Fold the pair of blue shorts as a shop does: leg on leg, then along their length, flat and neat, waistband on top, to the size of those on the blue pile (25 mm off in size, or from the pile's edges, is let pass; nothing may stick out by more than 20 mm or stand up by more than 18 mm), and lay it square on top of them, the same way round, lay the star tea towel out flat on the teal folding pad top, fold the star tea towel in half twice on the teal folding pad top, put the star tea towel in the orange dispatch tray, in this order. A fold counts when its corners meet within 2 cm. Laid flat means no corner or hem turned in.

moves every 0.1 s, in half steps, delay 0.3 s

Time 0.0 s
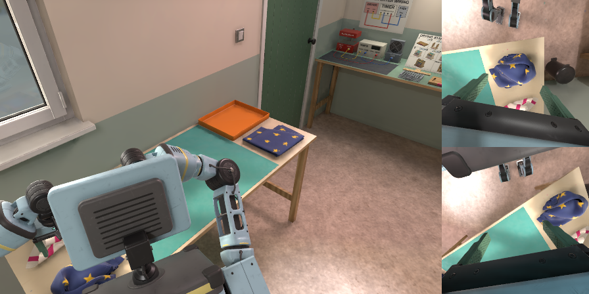C535 R435687420500600500410500456110e497669448 L376697398500600500410500456110e326679352

hold
L501510501500498500500
L506524503500496500500
L510544507500494500500
L516566510500490500500
L521580513500488500500
L523584514500486500500
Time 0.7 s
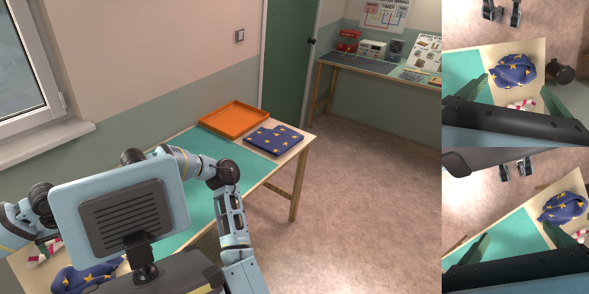C535 R435687420500600500410500456110e497669448 L377701399500600500411500454110e325680353

L523584517500486500500
L521588518500488500500e497528517
L517574514500490500500
L513552510501492499500
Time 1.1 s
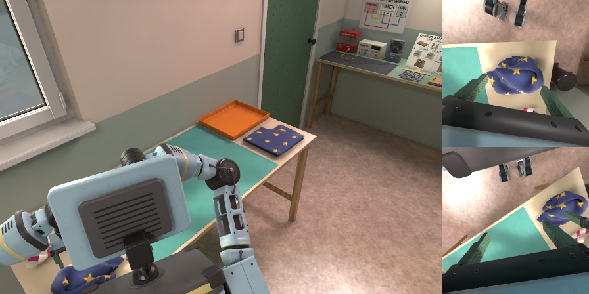C535 R435687420500600500410500456110e497669448 L381718402500600500416500446110e324686355

L509528506
hold
L501500501500500500500
hold
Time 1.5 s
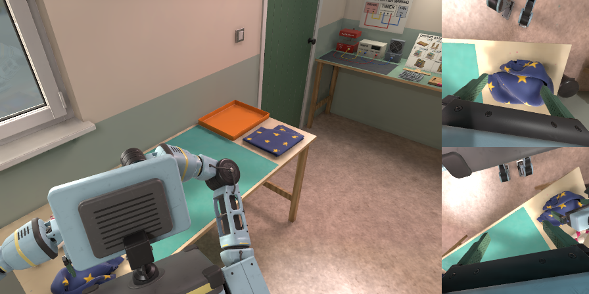C535 R435687420500600500410500456110e497669448 L384732405500600500420500440110e324691359

L500500500
L501502501500496500500
L503504506500490500494
L504508513500482500500
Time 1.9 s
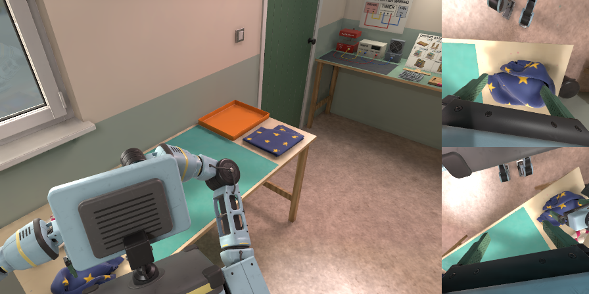C535 R435687420500600500410500456110e497669448 L385732405500600500420500440110e324692360

L506512520500474500490
L507514527500468500500
L509514528500466500496
L509512528500466500500
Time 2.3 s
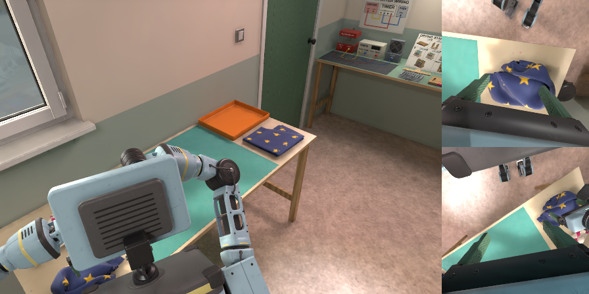C535 R435687420500600500410500456110e497669448 L385734407500600500426500433100e324692361

L507512530500468500495
L507514530500468500500
L507516530500466500496e513494518
L509514531500466500500
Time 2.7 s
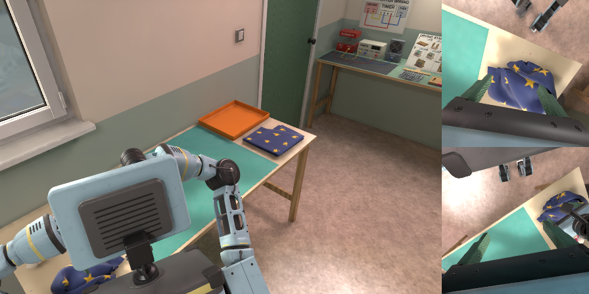C535 R435687420500600500410500456110e497669448 L387736413500600500445500416091e327692365

L510512530500468500495
L509514528500468500500
L506510528503466500496
L507510527503466500500
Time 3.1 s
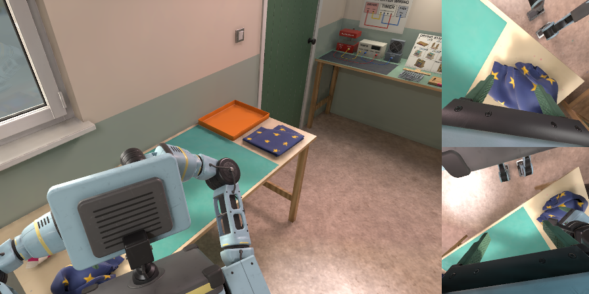C535 R435687420500600500410500456110e497669448 L389739419500600499467499405082e330691369

L510508527500466500496
L510510530500468500500
L509514531500468500496
L506520528500468500500
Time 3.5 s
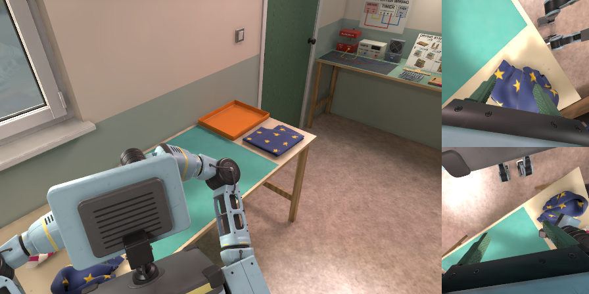C535 R435687420500600500410500456110e497669448 L390742425500600500492500400074e332692373

L503528525500470500496e513506515
L499548518501476501500
L496568510501482501500
L494570503500488500500
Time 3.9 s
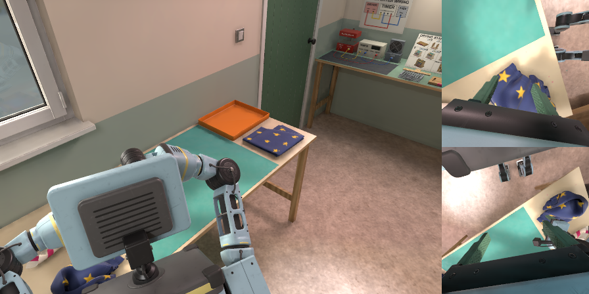C535 R435687420500600500410500456110e497669448 L392745431500600499516499401066e336693378

L493554499500492500500
L496530499501496499500e496510499
L499510499501498499503
hold
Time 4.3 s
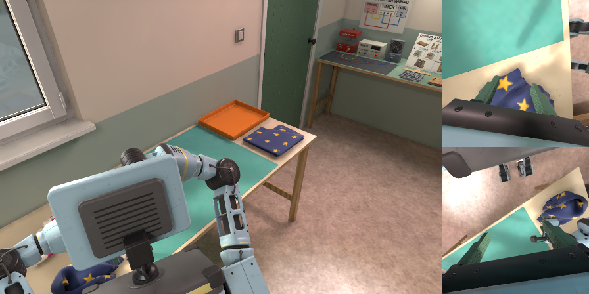C535 R435687420500600500410500456110e497669448 L391759433500600499529499404066e336698380

L500502500
hold
L500500500500500500503
L500500500500500500503
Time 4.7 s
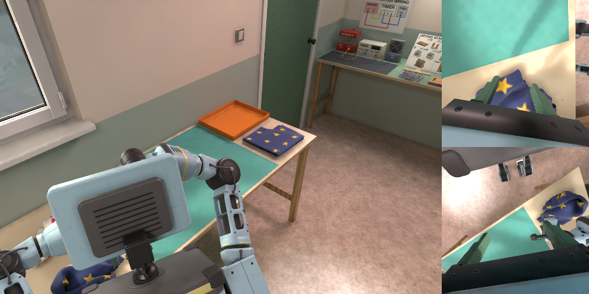C535 R435687420500600500410500456110e497669449 L391761433500600500530500405066e335699379

L500500500500500500496
hold
hold
hold
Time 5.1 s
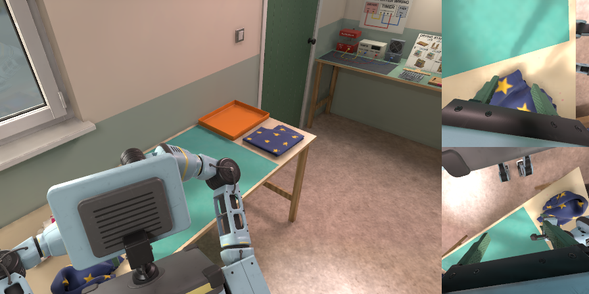C535 R435687420500600500410500456110e497669449 L391761433500600500530500405069e335699380

L500502500
L499506501
L497512500
L499514501
L500512500
L500512500
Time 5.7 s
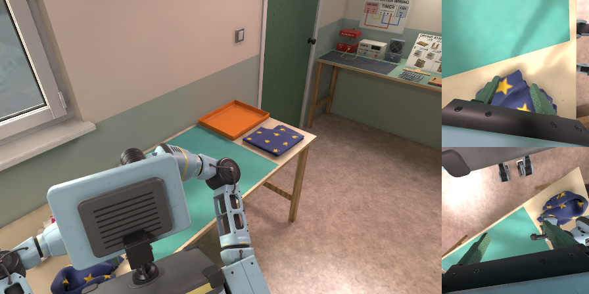C535 R435687420500600500410500456110e497669449 L390762433500600500530500405065e335700380

L500512500
L500514500
L500512500
L499512501
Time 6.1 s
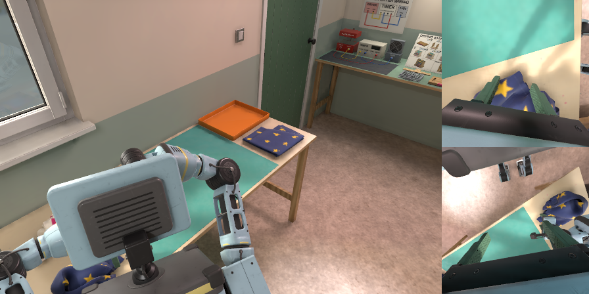C535 R435687420500600500410500456110e497669449 L390764433500600500530500405065e335701380

L499510501
L497512500
L497510500
L499510501
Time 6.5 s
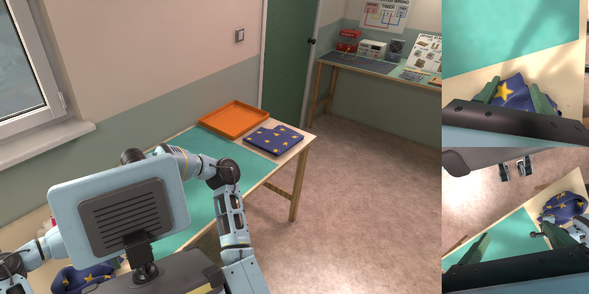C535 R435687420500600500410500456110e497669449 L390767433500600500530500405065e335703380

L500512500
L500500500500500500497
L500500500500500500496
hold
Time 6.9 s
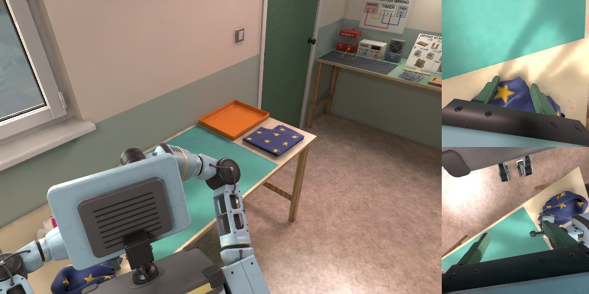C535 R435687420500600500410500456110e497669449 L390769434500600500530500405065e335704380

hold
hold
hold
L500500500500500500503
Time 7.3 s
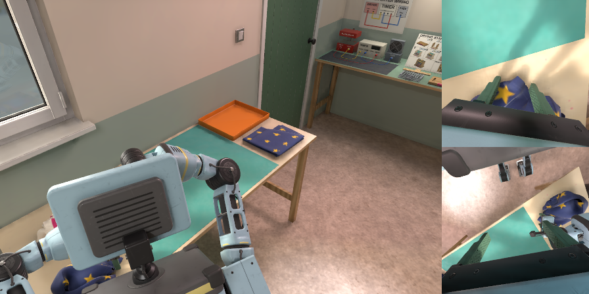C535 R435687420500600500410500456110e497669449 L390769434500600500530500405061e335704380

L500502500
hold
L500504500
L500504500500500500492
hold
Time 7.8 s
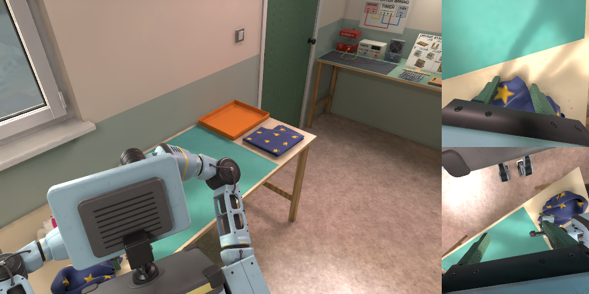C535 R435687420500600500410500456110e497669449 L390769434500600500530500405064e335704380

hold
L500506500
L500506500500500500492
hold
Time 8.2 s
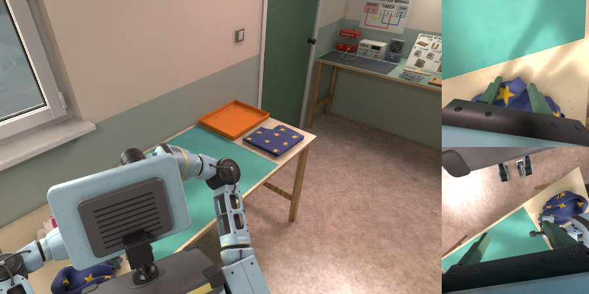C535 R435687420500600500410500456110e497669449 L390769434500600499530499405056e335704380

L499504501500500500490
L499504501500500500490
L500506500501500501492
L500506500
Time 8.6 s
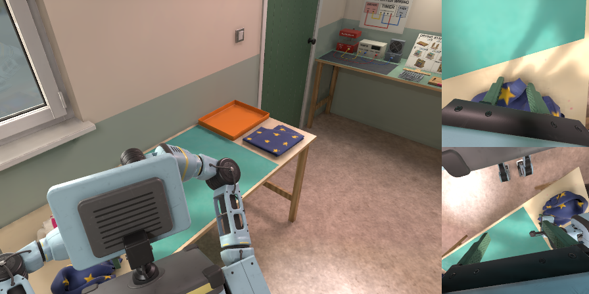C535 R435687420500600500410500456110e497669449 L390769433500600499530499405042e335704380

hold
hold
L499504501501502499493
hold
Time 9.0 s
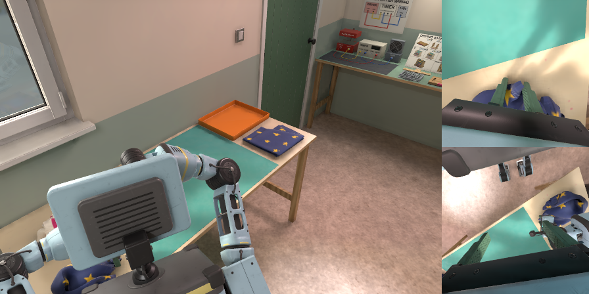C535 R436687420500600500410500456110e497669449 L390769433499600500530500405032e335704380

L500506500500500500497
hold
L500504500500500500493
hold
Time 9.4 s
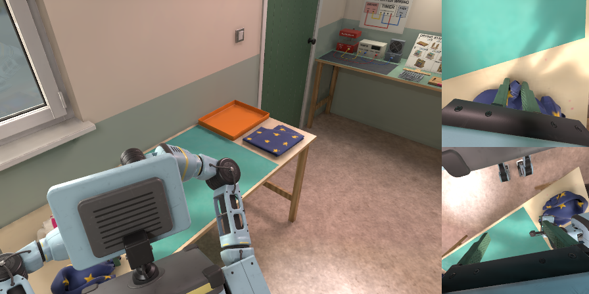C535 R435687420500600500410500456110e497669449 L390769434500600500529500404023e335704380

L499506501500500500492
hold
L500506500500500500494
L500506500500500500494
